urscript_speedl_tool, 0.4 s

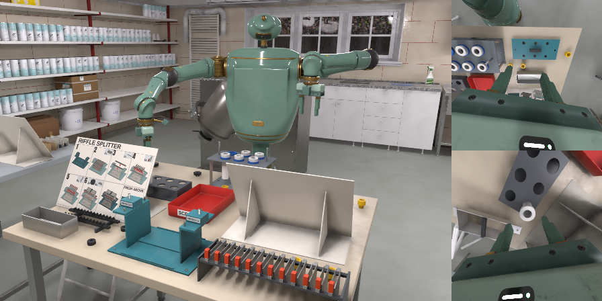R -338 467 1615, 1 100 0, 33 0 -94, 60. L 359 287 1631, 0 100 0, 79 0 -62, 58. Base. Camera 663, 0 27 96, 100 -1 0

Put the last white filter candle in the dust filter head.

speedl(in_tool([0.001, 0.001, 0.070, 0.00, 0.00, 0.00]), a=5) # right
rq_move(116) # right
speedl(in_tool([0.000, 0.000, 0.000, 0.00, 0.00, 0.00]), a=5) # left
rq_move(121) # left
set_base([0.000, 0.000, 0.000])
